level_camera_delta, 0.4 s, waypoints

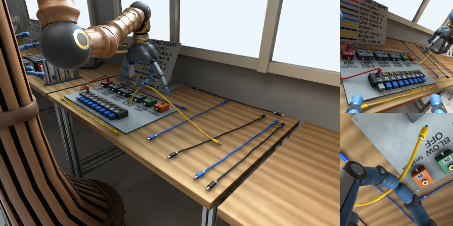R -113 338 955, 0 100 0, 61 0 79, 0, tips 0 -9 164, 121 0 175, 0 10 165, -121 0 174. L -664 261 1171, 98 -2 19, 5 -95 -32, 195, tips 0 110 179, 110 0 179, 0 -109 179, -109 0 179. Camera 505, 0 44 90, 100 0 0

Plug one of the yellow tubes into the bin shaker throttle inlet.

R500500500500500500501t500506495i500500499m500492495r499500500 L500500500500500500500t500501500i500500500m500500500r499500500
